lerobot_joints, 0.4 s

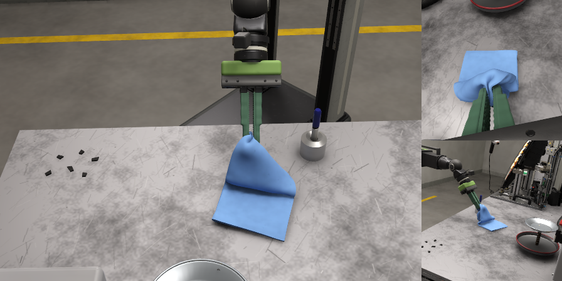R joints -39 97 4 -48 -7, 656 504 94, 49 46 -74, 69 -72 1, 8. Torso joints 633. Camera 1201 975 756, -50 -54 -68, -71 71 -4
{"j1.pos": -38.7, "j2.pos": 96.7, "j3.pos": 4.2, "j4.pos": -48.0, "j5.pos": -6.7, "grip.pos": 7, "t1.pos": 633.3}

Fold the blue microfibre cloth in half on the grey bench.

{"j1.pos": -37.7, "j2.pos": 119.4, "j3.pos": 3.5, "j4.pos": -57.3, "j5.pos": -7.2, "grip.pos": 4, "t1.pos": 633.3}
